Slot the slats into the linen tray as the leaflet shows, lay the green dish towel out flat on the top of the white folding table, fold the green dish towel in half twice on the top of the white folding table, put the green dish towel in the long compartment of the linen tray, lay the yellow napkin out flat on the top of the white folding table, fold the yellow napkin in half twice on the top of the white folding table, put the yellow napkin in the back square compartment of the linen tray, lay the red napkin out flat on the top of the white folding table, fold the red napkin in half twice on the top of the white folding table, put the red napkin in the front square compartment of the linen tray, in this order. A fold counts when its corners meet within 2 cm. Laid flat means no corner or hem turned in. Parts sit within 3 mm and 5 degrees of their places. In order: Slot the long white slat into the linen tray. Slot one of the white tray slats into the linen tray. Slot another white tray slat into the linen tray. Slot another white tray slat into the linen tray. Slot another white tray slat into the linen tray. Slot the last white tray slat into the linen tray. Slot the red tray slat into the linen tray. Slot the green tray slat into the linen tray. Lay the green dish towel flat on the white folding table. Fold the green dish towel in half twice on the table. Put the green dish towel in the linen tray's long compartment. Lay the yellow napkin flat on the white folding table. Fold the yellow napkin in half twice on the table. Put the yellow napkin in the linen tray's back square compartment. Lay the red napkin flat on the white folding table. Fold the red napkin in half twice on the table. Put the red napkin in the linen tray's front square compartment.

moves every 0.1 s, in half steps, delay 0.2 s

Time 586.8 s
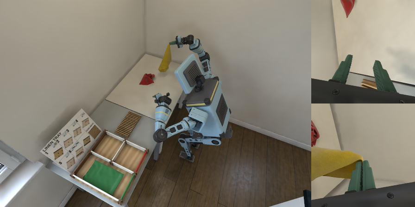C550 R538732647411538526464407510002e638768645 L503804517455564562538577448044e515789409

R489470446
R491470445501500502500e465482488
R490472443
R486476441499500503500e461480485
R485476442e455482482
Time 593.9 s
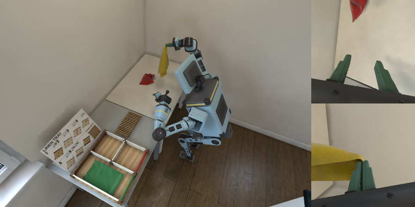C550 R524712604411534529460410484002e607750627 L505802525458559569555577468049e512791415

R477502497530492492500e483500491 L508490533526484480500
R476502498532492491500e475504489 L510488533526484480500
R477502497532492491500 L510488533525486479500
R477502497530494492500 L509490534525486479504
R477500497530494492500 L509490534526486480500e490512531
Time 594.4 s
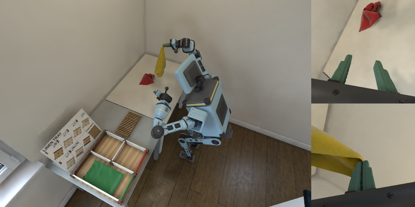C550 R518713603411533532455423455002e603750625 L508799534458550576573569495046e509795422

R479500496531492489500 L509490532523486480500
R479502496532492491500e485502490 L508488530523486480500
R479502496532492491500 L506488531526486480500
R477504497530492492500 L505490532526486480500
R477502497530492492500e484504493 L508488533525484479500
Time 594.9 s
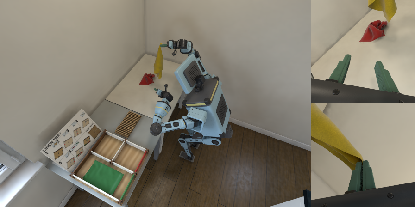C550 R512713602411530535454444431002e600750622 L510796543456540581584551520050e506800432

R477502497532492491500e476510491 L509490532525484479503
R477504497532492491500 L508490530525486479500
R477502497530492492500 L505490529523486480500
R479500496530492492500 L506490531524486481496
R478500494532492491500 L506490531526486480497
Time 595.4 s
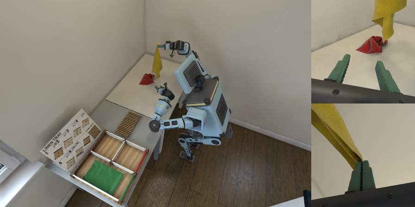C550 R505714601411527537456471415002e596751620 L512793552452530582587526542053e505807444

R478502494531494489500 L505492529523486480500
R479502496527494491500 L505492525520488483500
R489502497516496495500 L504496514513492490500e502510524
R497500499506498499500
hold
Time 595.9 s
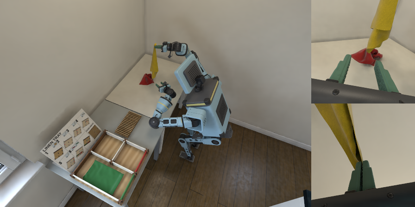C550 R499715600411524538460499408002e594750618 L513791559446521582584501555050e506814456

L500498500
hold
hold
hold
hold
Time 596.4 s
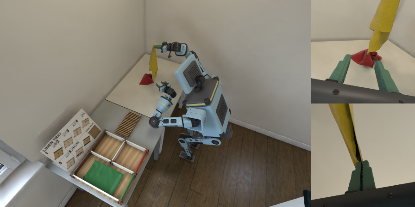C550 R499714600411524538461500408002e595750618 L513791559446521581583500556050e506813456

hold
hold
hold
hold
hold
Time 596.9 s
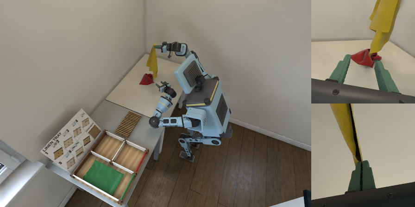C550 R499714600411524538461500408002e595750618 L513791559446521581583500556050e506813456

hold
hold
hold
hold
hold
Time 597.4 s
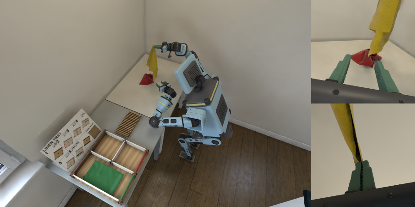C550 R499714600411524538461500408002e595750618 L513791559446521581583500556050e506813456

hold
hold
hold
hold
hold
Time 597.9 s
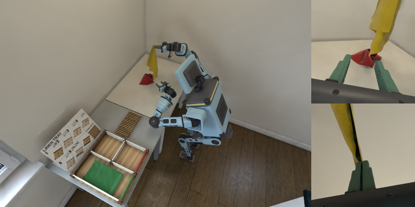C550 R499714600411524538461500408002e595750618 L513791559446521581583500556050e506813456

hold
hold
hold
hold
hold
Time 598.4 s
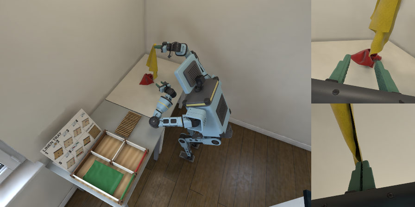C550 R499714600411524538461500408002e595750618 L513791559446521581583500556050e506813456

hold
hold
hold
hold
hold
hold
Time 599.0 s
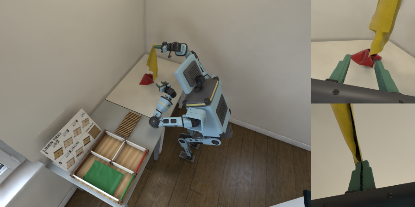C550 R499714600411524538461500408002e595750618 L513791559446521581583500556050e506813456

hold
hold
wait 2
L502494515501494502503
L505486532504488502494
L510482545504484502500e500452563
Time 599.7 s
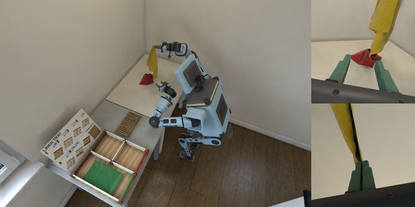C550 R499714600411524538461500408002e595750618 L513790560445521581583500556050e506813458

L510480550504482502489e495398559
L511474554505478504500e503380565
L512474556505476504497e519398577
L510474557505478504500e529422578
L507478552502480503500e532444571
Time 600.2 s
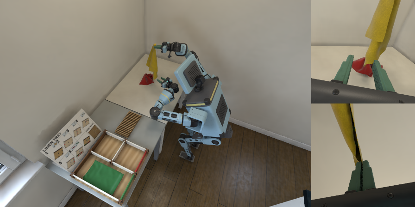C550 R499714599411524538461500408002e595749618 L515784573431515571572500570037e508790477

L502482543501484502500e529452553
L495486535501490502500e523456535
L489490529501492502500e519460521
L486492527501494502500e519460517
L485494525501494502500e518464515
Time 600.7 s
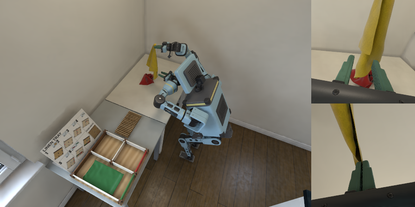C550 R499715600411524538461500408002e594750617 L515780586421512560560501580037e515777491

L484494523503494501500e518468515
L491498517
hold
hold
hold
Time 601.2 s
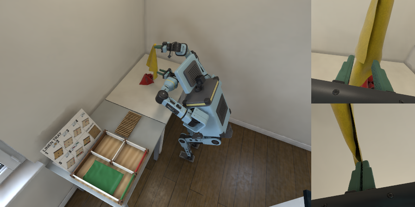C550 R500715600411524538461500408002e595750618 L512778591418510556556500583037e519770494

L500500500
hold
hold
L487502505e505482497
L477502511500500500497e507472496
L472500512498500501507
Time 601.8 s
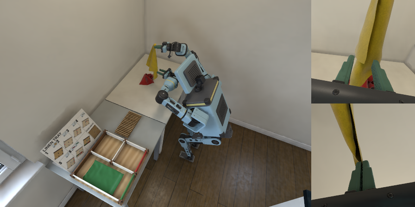C550 R499715600411524538461500408002e595750618 L511779592418510556556500583037e519769493

L475500512
L483504507
hold
hold
L502498499502500499492
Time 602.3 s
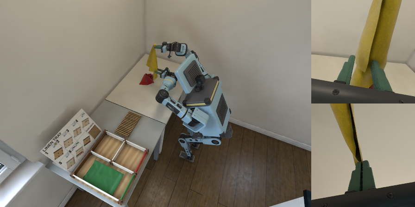C550 R499715600411524538461500408002e595749618 L505779594418510556556501583034e519768493

hold
L499500498
hold
L500500500500500500491
L500500500
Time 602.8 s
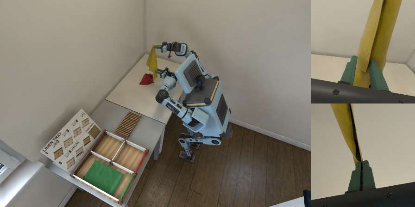C550 R499714600411524538461500408002e595749618 L505778594418510556556500583026e519768493

L499500498500500500492
L498500497
L498502497
hold
hold
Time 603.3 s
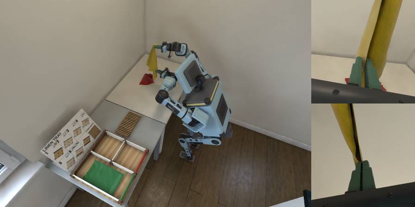C550 R499714600411524538461500408002e595749618 L505779593418510556556500583007e519768492

L500498500500500500495
hold
hold
hold
hold
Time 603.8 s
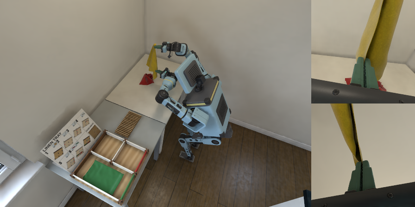C550 R499714600411524538461500408002e595749618 L505779593418510556556500583002e519768492

hold
hold
hold
R503502501494504501500 L495502484492502502500
R507506500485508502500 L492504470483504503500
R511508498481510504500 L491504461480506502500
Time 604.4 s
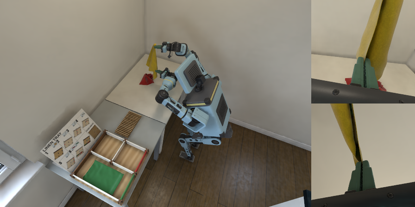C550 R500715600411525539460498409002e595749618 L505779592418511556557502582002e518767491

R512512500480510502500 L490504459480508505500e486478452
R513514502479512503500 L490502455477508504500
R514514501477514504500 L489502449474508503500
R517518497474514503500 L487500443473510504500
R514524496471514503500 L486500441471510505500
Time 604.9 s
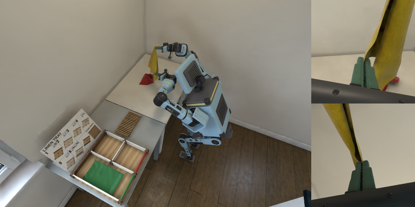C550 R503718600415530543450479416002e594750617 L502780580422520559562521576002e514762477

R514526496470516504500 L486498441469510506500e497472435
R517528497471516505500 L485496442469510506500
R519532496468516505500 L485494439466510506500
R518534494468518505500 L485490439466512506500e493502437
R517536493468518505500 L486488441466512506500e487520443
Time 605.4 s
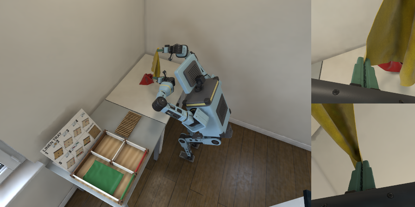C550 R508725599420539545441455433002e592753618 L499779563426533558567545559002e513756459

R515538489468516505500 L485488442465510507500e493514448
R515542489467518503500 L486484444465510507500e496510454
R516542488467518503500 L487480443465512507500
R513542486468516505500e498512508 L488480444466512506500e501502462
R512544484468516505500e508502509 L489478449466512506500e499506470
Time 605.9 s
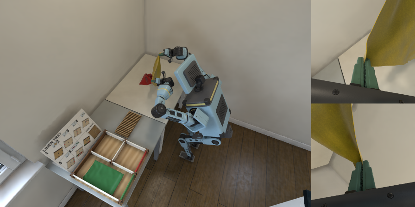C550 R512736596425550544434435462002e590758619 L495775547430548553569565533002e512758444

R511544482468518505500e510498508 L489480453466510506500
R509544481468518505500e508500507 L490478455467510508500e505498481
R510542478470516504500e508500507 L491478457469510506500e502504487
R510542478471514503500e507502508 L491482461471510505500
R507540477473514504500 L491478466474510506500
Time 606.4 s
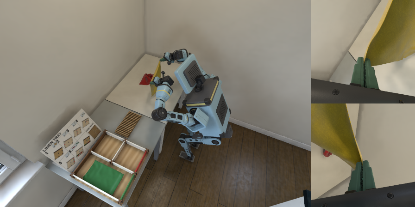C550 R515749591430559539434425493002e592759622 L493769533432559544567574504002e512759438

R506538478474512503500e500508504 L492480467473508504500
R505538476476512502500e507500505 L493482472475506505500
R505532481479512503500 L497482479477506504500
R503528482481510504500 L498484480480506505500
R503526485485508502500 L498488485483506503500
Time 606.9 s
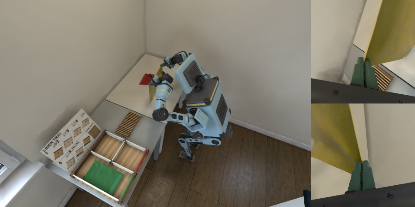C550 R517759585432565533437425519002e592760623 L491763525432566534563575480002e515755436

R501516490491504501500 L498492492
L501498497
L502500499498500501500
hold
hold
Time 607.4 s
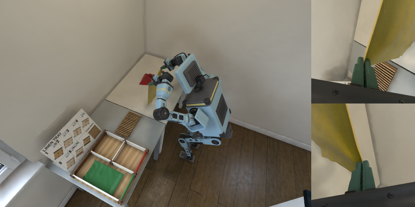C550 R517763583432567530439426527002e591762623 L491762523432567530561574472002e516753436

hold
hold
hold
hold
hold
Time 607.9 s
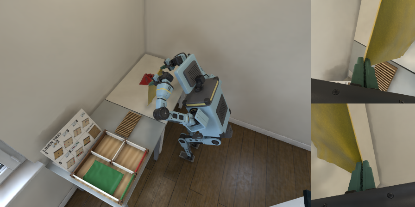C550 R517762583432567530439426527002e591762623 L491762523432567530561574472002e516753436

hold
hold
hold
hold
hold
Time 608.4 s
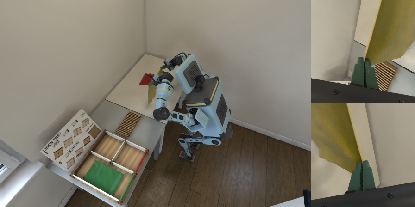C550 R517762583432567530439426527002e591762623 L491762523432567530561574472002e516753436

hold
hold
hold
hold
hold
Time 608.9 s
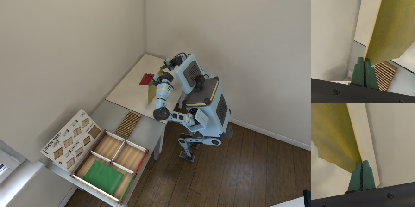C550 R517762583432567530439426527002e591762623 L491762523432567530561574472002e516753436

hold
hold
hold
B494501500
B483502500
B470503500
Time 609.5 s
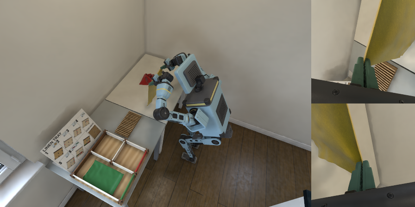C550 R518763583432567530439426527002e592762623 L491762523432567530561574472002e516753435

B459504500
R507496496 B450505500
B443506500
B439507501
B438507501
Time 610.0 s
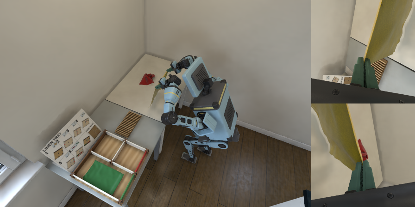C550 R538763570432567530439426527002e612762610 L511762510432567530561574472002e536753423

B439507500
B442506500
B448506500
B455505500
B465504500
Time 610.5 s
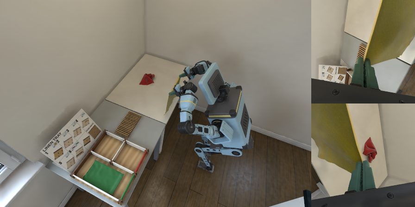C550 R566762551432567530439426527002e640762592 L540761492432567530561574473002e564753405

B476502500
B488501500
hold
hold
hold
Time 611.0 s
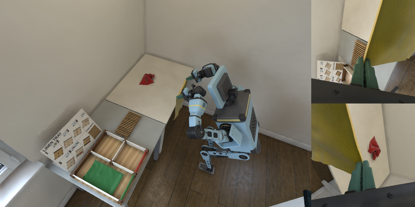C550 R576762545432567530439426527002e650762586 L550762486432567530561574473002e574753399

hold
hold
L500500500
hold
hold
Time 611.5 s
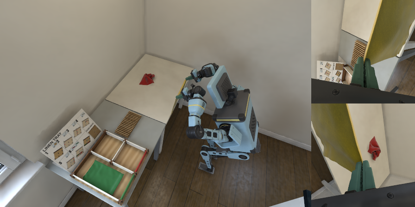C550 R576762546432567530439426527002e649762586 L549762486432567530561574473002e574753399

hold
hold
hold
hold
hold
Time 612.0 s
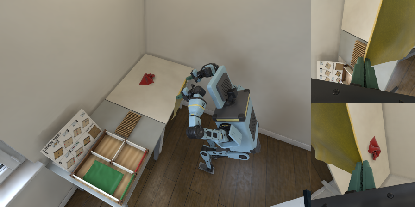C550 R576762546432567530439426527002e649762586 L549762486432567530561574472002e574753399

hold
hold
hold
hold
hold
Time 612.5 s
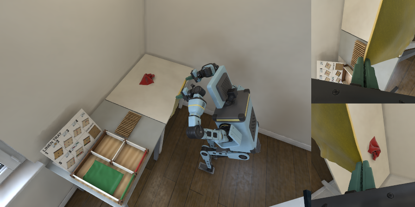C550 R576762546432567530439426527002e649762586 L549762486432567530561574472002e574753399

hold
hold
hold
hold
hold
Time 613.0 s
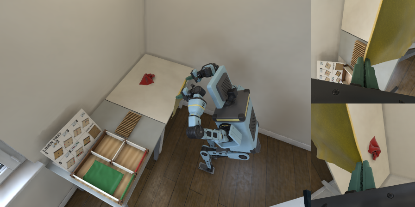C550 R576762546432567530439426527002e649762586 L549762486432567530561574472002e574753399

hold
hold
hold
hold
hold
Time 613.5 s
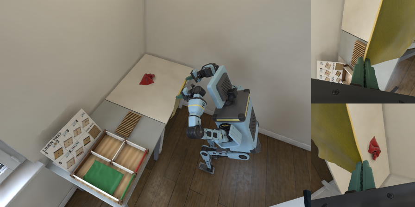C550 R576762546432567530439426527002e649762586 L549762486432567530561574472002e574753399

hold
R500518504499500498500e510500508 L503518505499500498500
R503536510498500497500e519500517 L504536511
R505544513498500497500 L505544513498500497500
R508544514498500497500 L509546511498500497500
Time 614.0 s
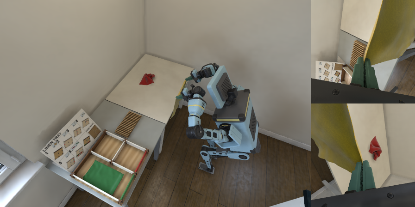C550 R576766547433568530438427528002e651762588 L550766487433568530562574472002e573754399

R508546514497500495500 L509548511498502497500
R505548513497500495500 L504548511499502494500
R500548516500500496500 L499548514499500494500
R491546517500500496500 L496546516497500495500
R481544518496502493500e501518506 L486544520497500495500
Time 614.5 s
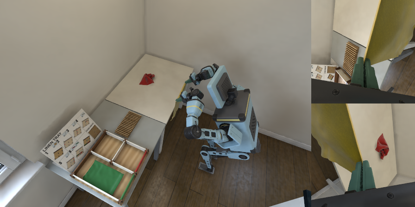C550 R577779550436571529435430529002e654770593 L551779491436571529565570471002e570759402

R470542520495500491500 L475542521496500493500e491516517
R463536524497500490500 L466538522496500493500
R460534523498500492500 L462534522498500492500
R459536521496500493500 L459538521497500490500
R459532521496500493500 L460534519496500493500
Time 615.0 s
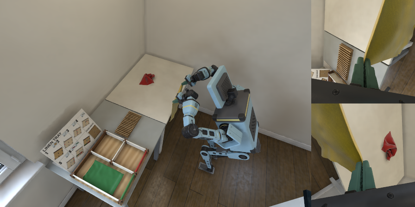C550 R569791556442577527430436531002e652775593 L544790496441576526570565469002e568764407

R459532521496500493500 L461532520496500493500
R458530520496500493500 L458532520498500492500
R459530521498500492500 L459532521498502492500
R458530522498500492500e477522484 L459534521496500493500
R458532522496500493500 L458532522496500493500
